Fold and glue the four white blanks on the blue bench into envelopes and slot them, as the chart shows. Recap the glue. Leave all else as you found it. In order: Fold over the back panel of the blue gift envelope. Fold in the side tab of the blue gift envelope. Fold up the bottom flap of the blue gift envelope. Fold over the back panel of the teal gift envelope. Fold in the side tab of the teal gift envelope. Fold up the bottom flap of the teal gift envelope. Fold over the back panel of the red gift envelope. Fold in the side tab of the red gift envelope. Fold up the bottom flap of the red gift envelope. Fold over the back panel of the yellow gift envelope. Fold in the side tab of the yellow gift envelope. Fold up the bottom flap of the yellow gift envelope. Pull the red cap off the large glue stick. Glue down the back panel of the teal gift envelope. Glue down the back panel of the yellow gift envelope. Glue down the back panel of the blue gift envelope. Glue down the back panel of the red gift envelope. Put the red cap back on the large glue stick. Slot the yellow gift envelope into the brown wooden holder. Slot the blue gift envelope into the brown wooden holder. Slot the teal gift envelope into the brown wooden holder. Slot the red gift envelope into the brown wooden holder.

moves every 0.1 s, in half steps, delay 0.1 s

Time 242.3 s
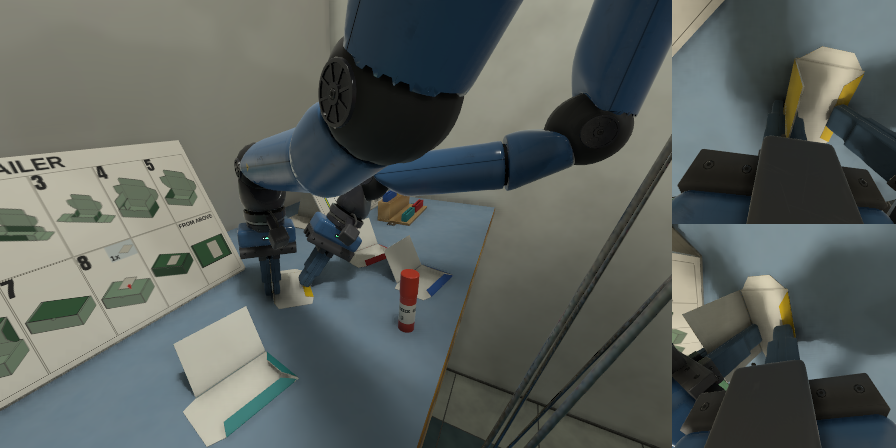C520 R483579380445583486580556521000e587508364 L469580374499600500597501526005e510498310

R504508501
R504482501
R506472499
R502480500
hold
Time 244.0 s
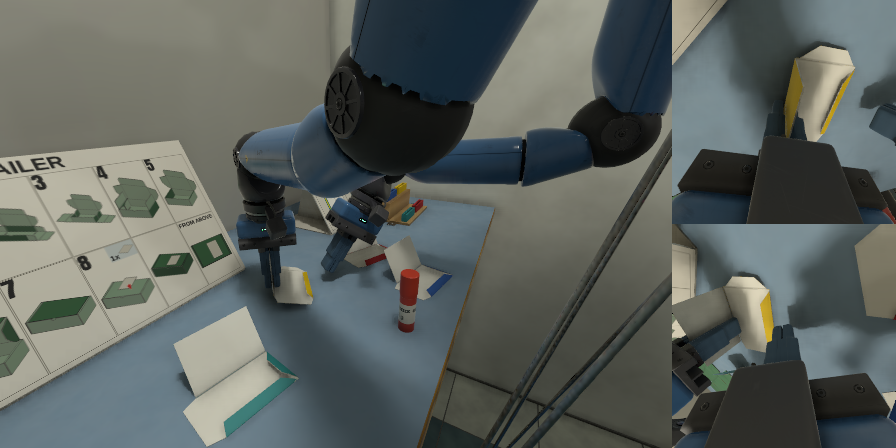C520 R495574386450583476575555536000e592508363 L470572374499600501599501517005e512500306

R493500517500452498500 L498480502500546500500
R485500513500454498500 L498480502500548500500
R478498510500454500500 L500482500500548500500
R475500503500456500500 L500482500500546500500
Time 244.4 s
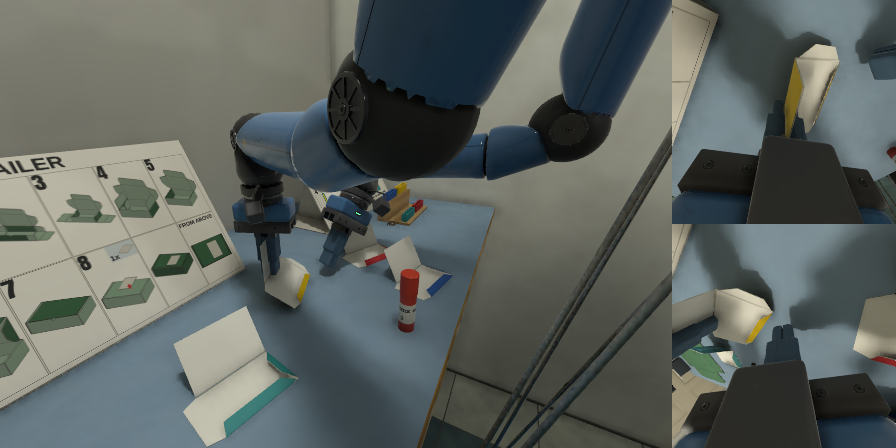C520 R493574389462583460558555560000e579506371 L470568374500600501598500482005e512500306

R474506495500466500500 L500482500500546500500
R478512488500478500500 L498486500500544500500
R483518481502488498500 L498512502500528500500
R486520477 L500540500
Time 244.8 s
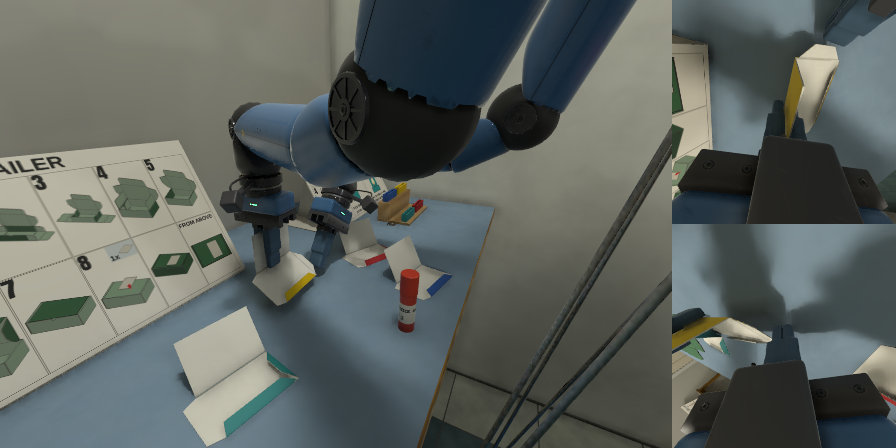C520 R488575389471583453543555571000e571504376 L470565374500600501588500453005e512500306

R491512484500500500500 L502554500
R493500495 L506556503
L507550503
L500538502
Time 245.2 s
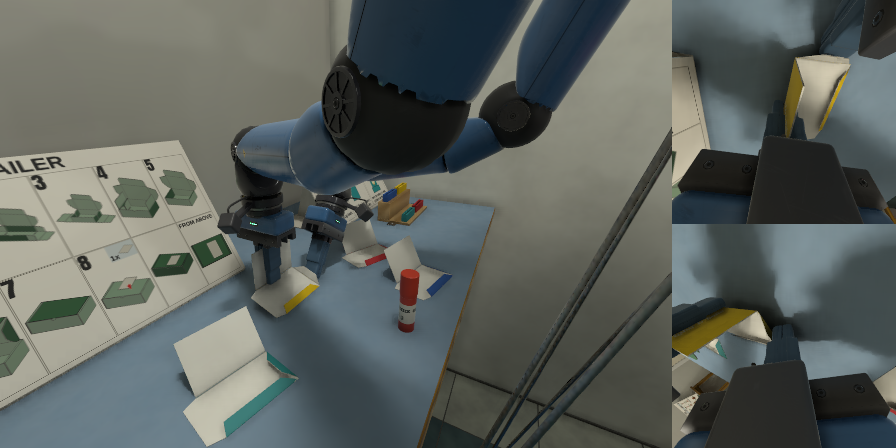C520 R486578385473584452542555572000e569503376 L469576374500600500586500449005e511498309

R494498491 L500522500
R491496482
R490496480
R489496482
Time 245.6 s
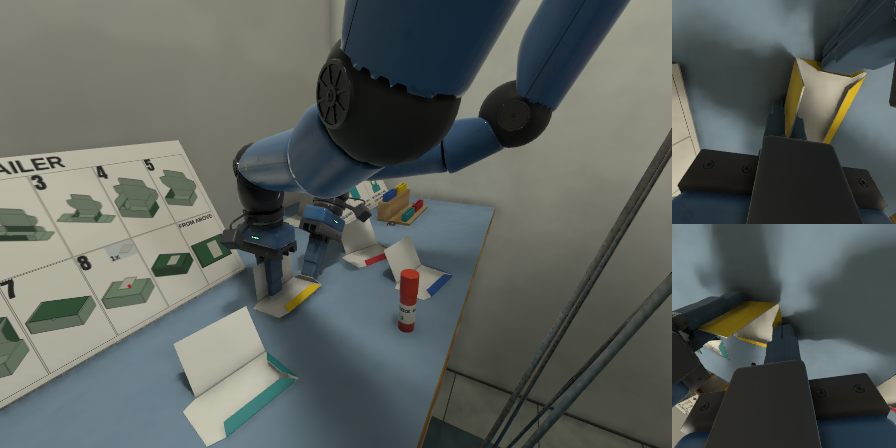C520 R485578383473584453542555572000e568503375 L469580374500600501586501449005e510498309

R490496488
R493502493
R496516497
R498528500
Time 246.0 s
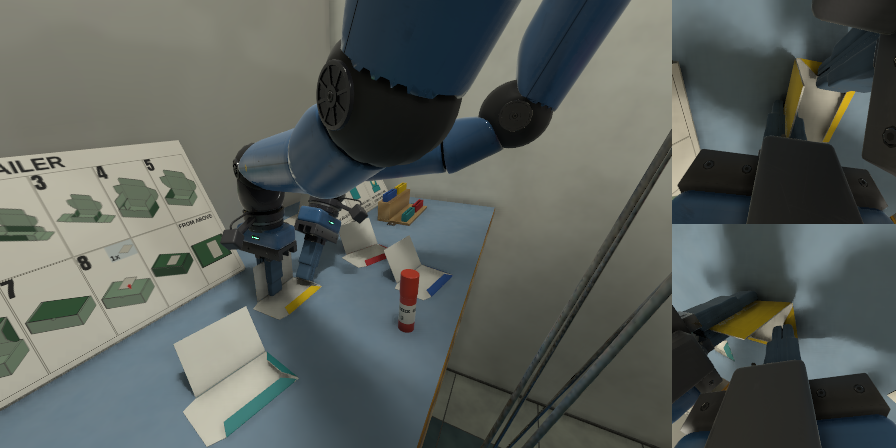C520 R483578380473584453542555572000e567503375 L469580374500600501586501449005e510498309

R500524502
hold
hold
hold
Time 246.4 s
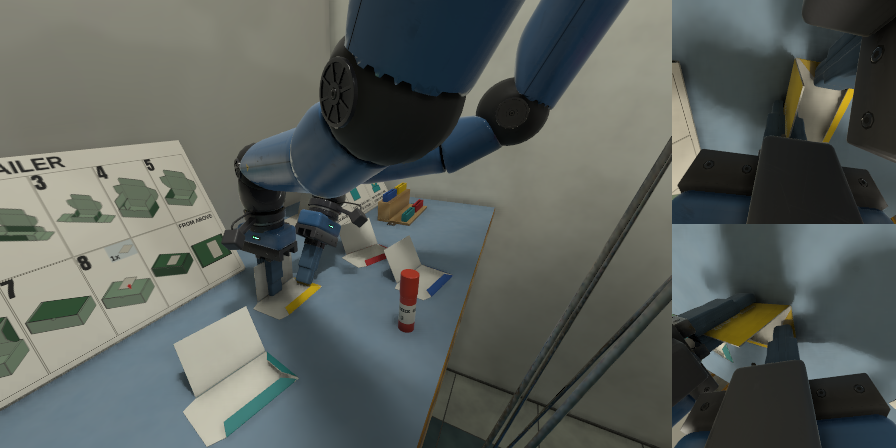C520 R483579380472583452542556572000e566502375 L469580374499600501586502450005e510498309

hold
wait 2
R500516502
R500494502
R501472504
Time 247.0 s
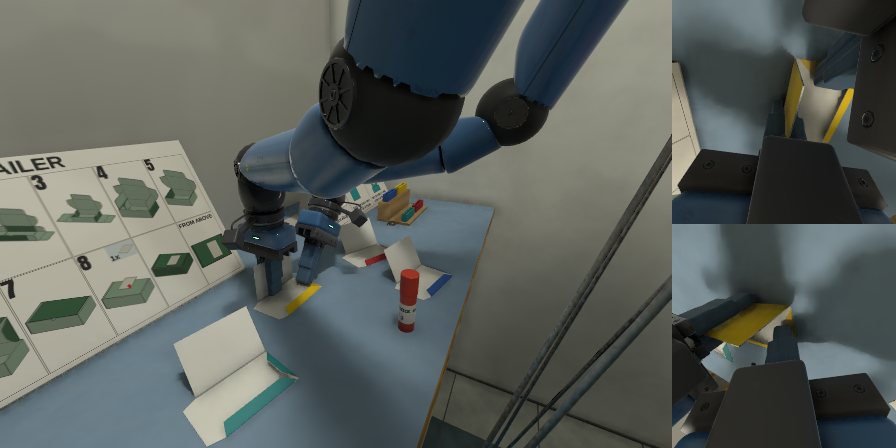C520 R483579380472583452542556572000e567503375 L469580374499600501586501450005e510498309

R501472504
R502488502
hold
hold
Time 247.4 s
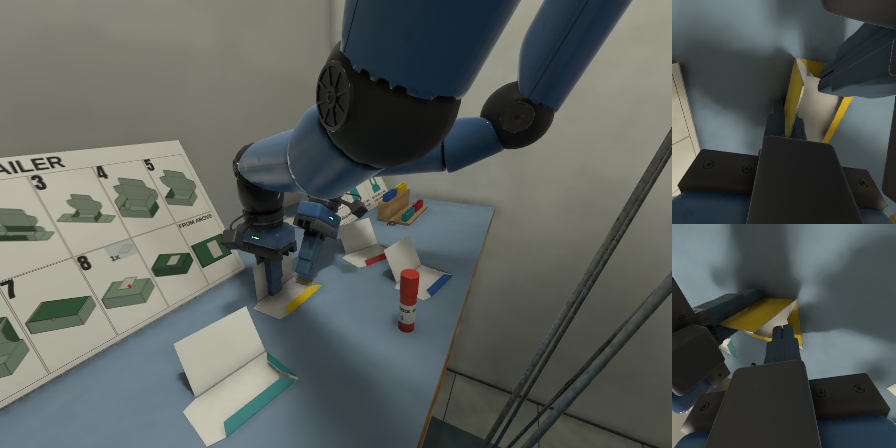C520 R483575381473584453542555572000e568503374 L469580374500600501586501449005e510498309

hold
hold
hold
hold
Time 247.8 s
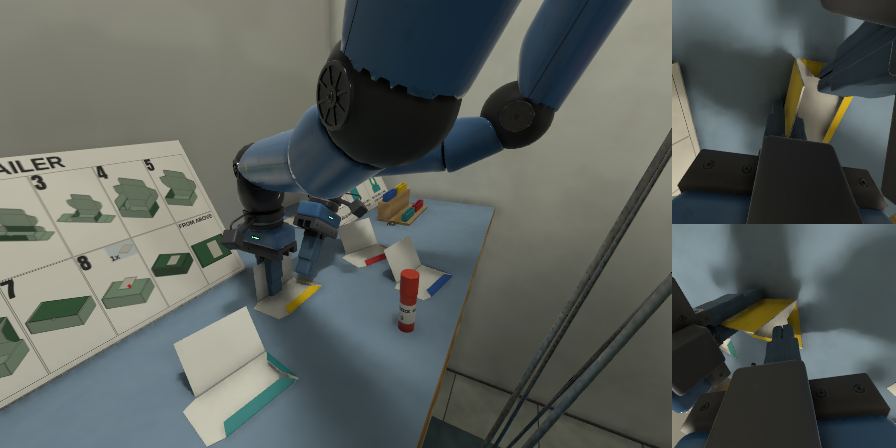C520 R483575381473584453542555572000e568503374 L469580374500600501586501449005e510498309

hold
hold
R503496507 L498504500500500500540
R522480537 L493504505500500500540
R539466564 L484504509500500500540
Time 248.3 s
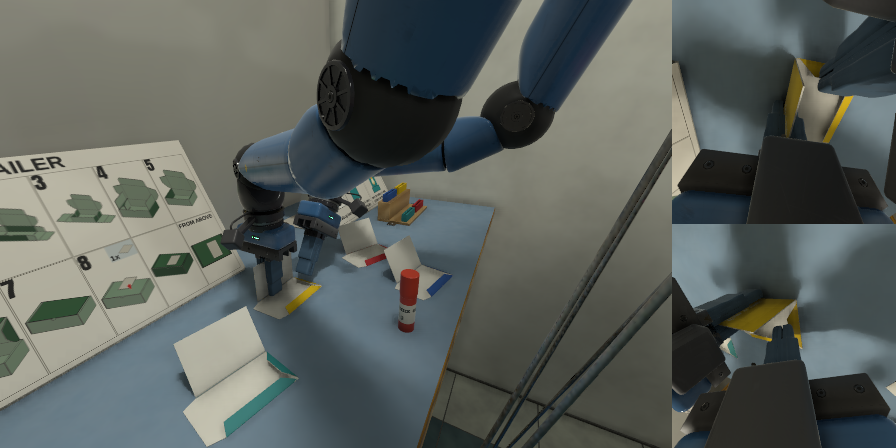C520 R483574382473584453542555572000e569503375 L469580374500600501586500449005e510498309

R529474548 L482504511500500500540
L486504510500500500529
R500500500 L488504508
L489504506
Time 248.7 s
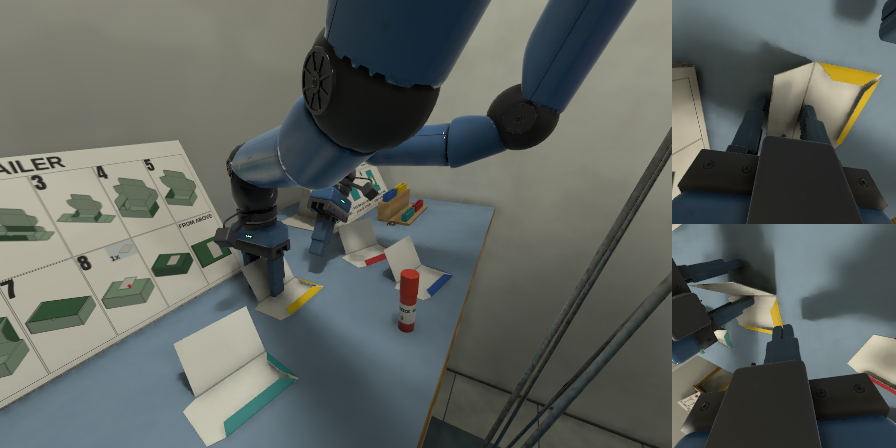C520 R489569391472584452542555572000e572504376 L466580376500600500586500449048e506495314

L493504503
hold
hold
hold
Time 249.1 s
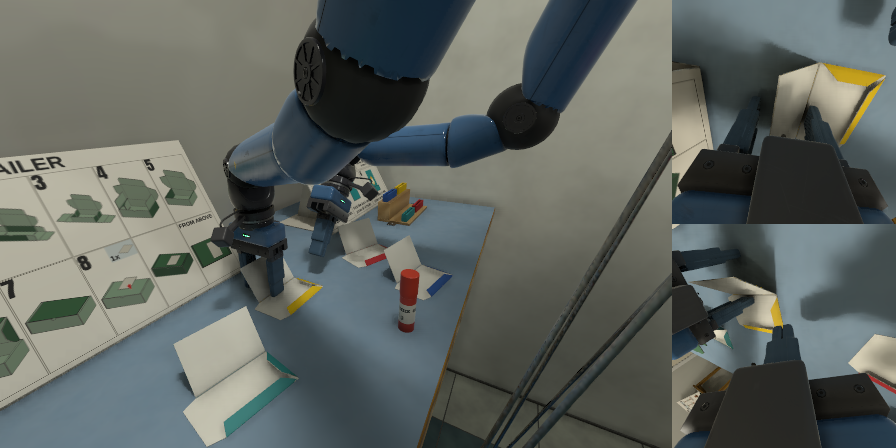C520 R489569390473584453542555572000e572504376 L465580377501600500586500449055e506494314

hold
hold
R506470491502500498540 L496466501
R516442479507502495540 L498430502
R537448456516504491540 L500414500
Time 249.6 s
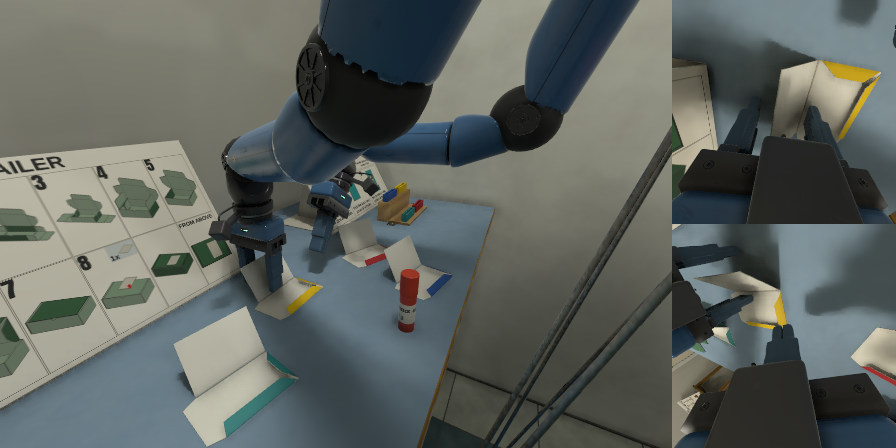C520 R490565389473585454543553573001e573504375 L464575377500600501586500449055e506495313

R557468437521504488540 L508416491
R566480431523504486537 L524430472
R566484431523504484500 L538448450
R564488431523504484500 L546458442
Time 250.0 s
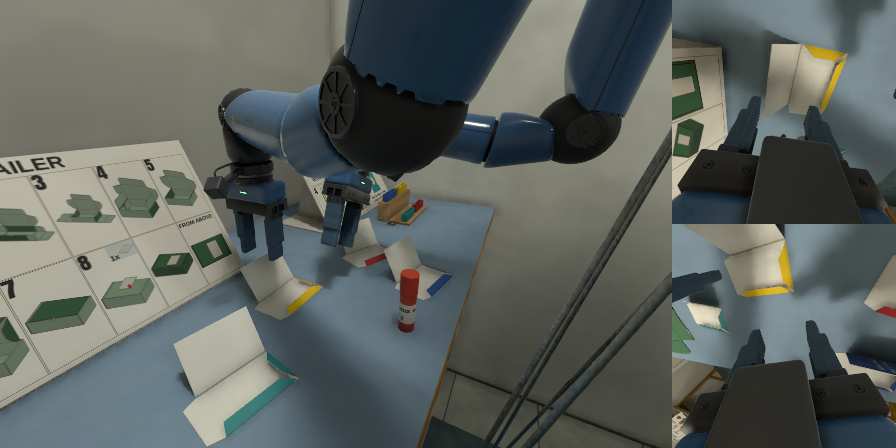C520 R503557374482594471551534579060e589508363 L469558371500600501586501449055e513501304

R562488432523504484500 L543462445
R564488433523504484500 L527478464498500500500
R566488433523504484500
R566484433521504484500 L502498500
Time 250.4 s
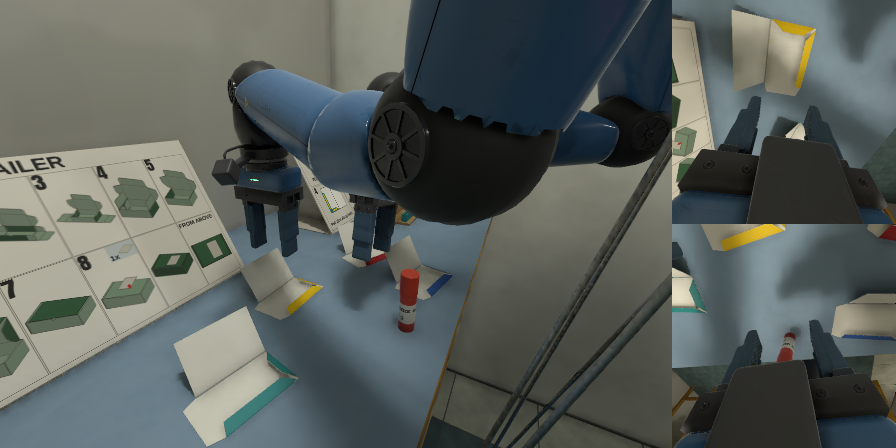C520 R518554359493599490557512582060e601508361 L475553363500600501586501449055e518504296

R563482439519504485500
R538490462512502490500
R513498486
hold
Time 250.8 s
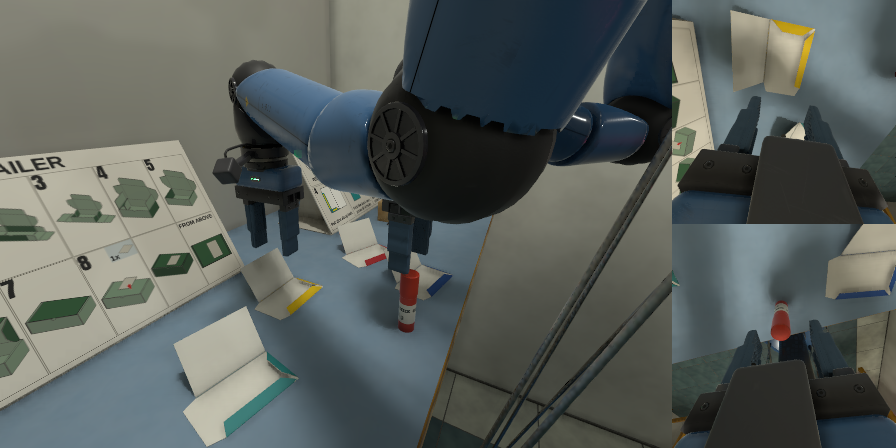C520 R526552351500600501559500581060e604508362 L475553363500600500586500449055e518504297

hold
R501516492
R503530484
R504538489
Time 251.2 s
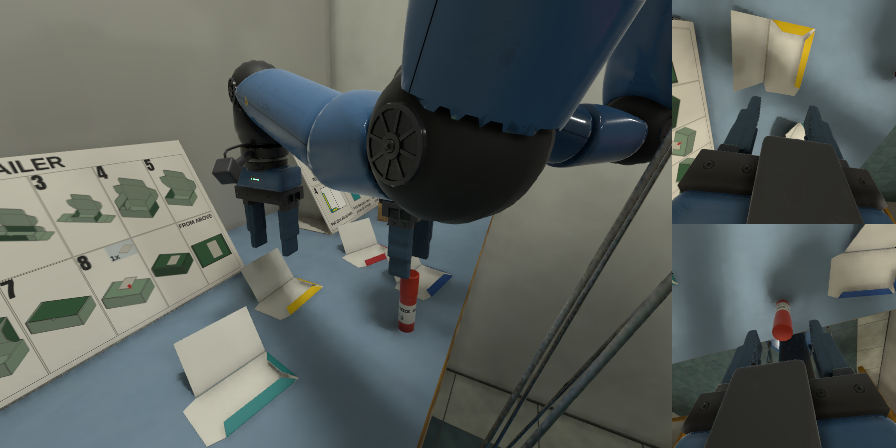C520 R526555349500600500558500581060e604508363 L475553363500600500586500449055e518504297

R502540498
R502542502 L500500500
R502538502
R502524500
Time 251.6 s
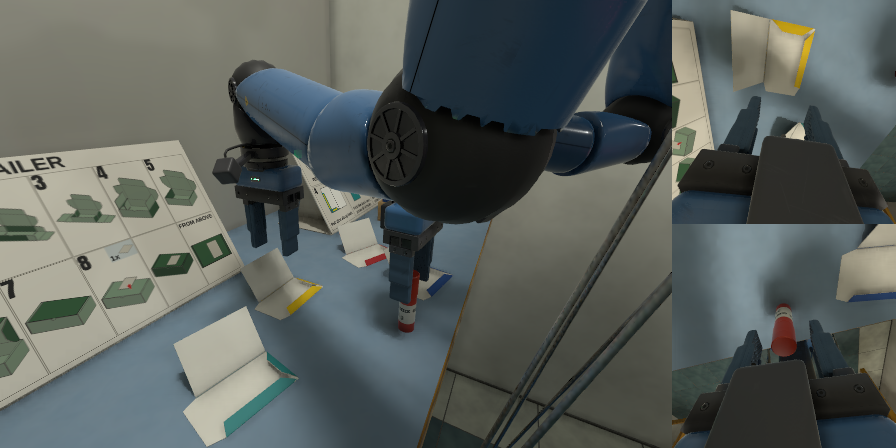C520 R527564349500600500558500581060e606508363 L475553363500600501586500449055e518504297

hold
R500500500500500500500
hold
R498498500500500500460
R500498500500500500460
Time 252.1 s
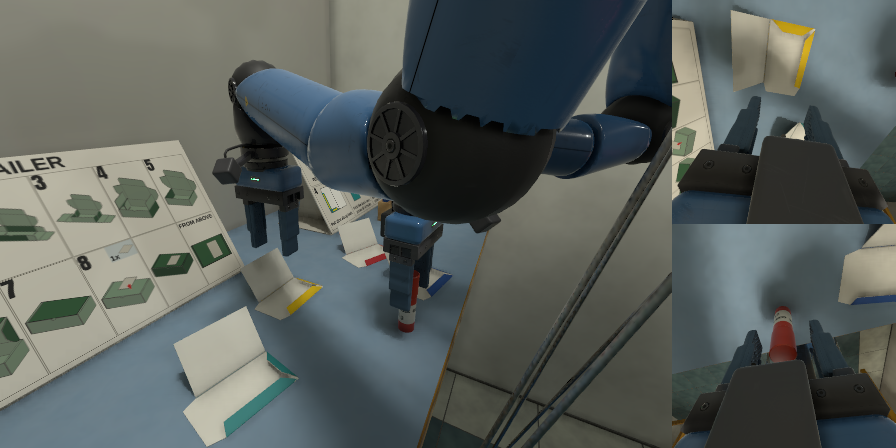C520 R527565349500600500558500581060e606508363 L475553363500600501586500449055e518504297

R500500500500500500460
R500500500500500500460
R500500500500500500464
hold
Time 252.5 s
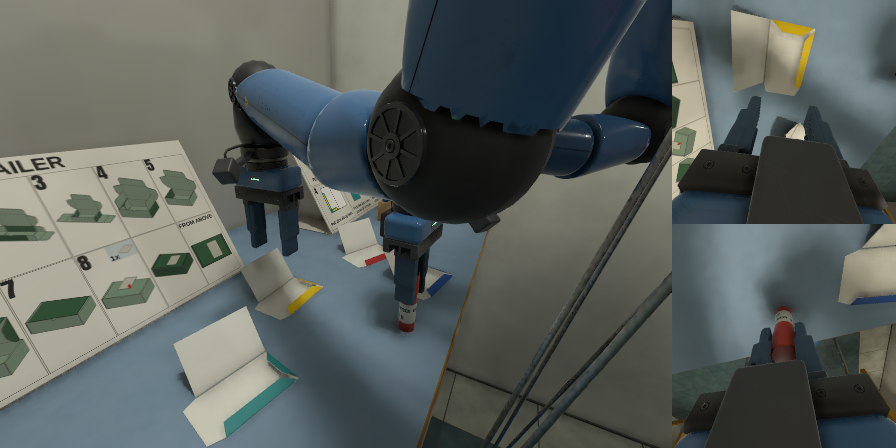C520 R527565349500600500558500581027e606508363 L475553363500600501586500449055e518504297

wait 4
L507496493503480484496
L513494486506458469500
L513492484507454463500
R498494500 L515492487507456461507
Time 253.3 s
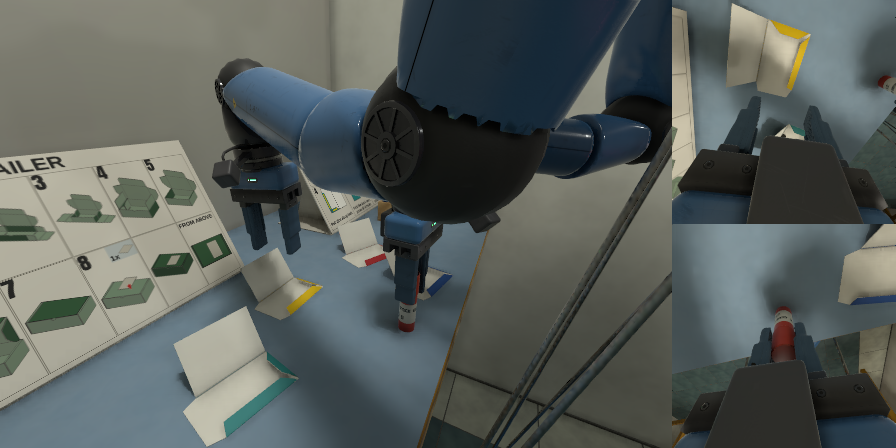C520 R527565349500600500558500581026e606508363 L477552362514599505594488467051e515504295

R494468499493500505500 L516490489508458457500
R490446498486500510500 L516490489509462453500
R485458501474500519500 L514488488509464453500
R479480504460500527500 L514488490509466453500
